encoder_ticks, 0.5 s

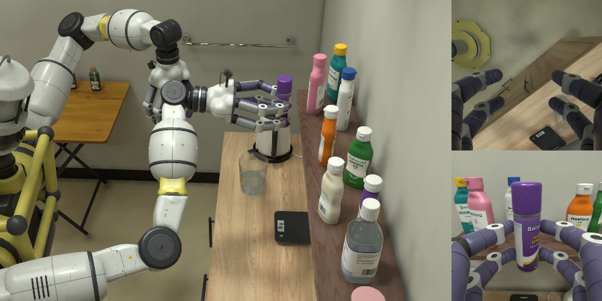R joints 87 -14 -51 77 -11 -95 143, 910 132 562, 99 -12 -10, -12 -99 0, 40, tips 30 -32 234, 29 34 234, -29 35 234, -29 -32 234. L joints 147 57 -122 106 -58 100 83, 559 471 338, 0 0 -100, 77 64 0, 89, tips 30 57 235, 29 -58 235, -29 -57 235, -29 58 234. Torso joints 526. Camera 603 -1270 1439, 7 80 -59, 100 -9 0
3036,1889,1464,2925,1923,967,3675,40,30,-32,234,29,34,234,-29,35,234,-29,-32,234,3726,2693,665,3251,1393,3188,2995,89,30,57,235,29,-58,235,-29,-57,235,-29,58,234,526

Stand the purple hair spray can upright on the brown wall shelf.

3052,1891,1473,2855,1930,1024,3678,25,29,-13,227,29,8,226,-29,8,225,-29,-7,224,3731,2689,666,3242,1399,3195,2992,89,30,58,235,29,-58,235,-29,-57,235,-29,57,235,516
